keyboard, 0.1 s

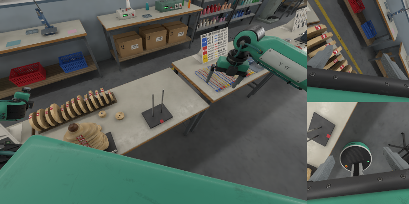R 327 403 422, 0 100 0, 95 0 -30, 110. L -714 520 414, -59 47 66, 31 -62 72, 110. Base. Camera 1637, 0 80 60, 100 0 0

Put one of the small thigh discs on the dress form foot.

L> a13 s26 k5 e4 j4
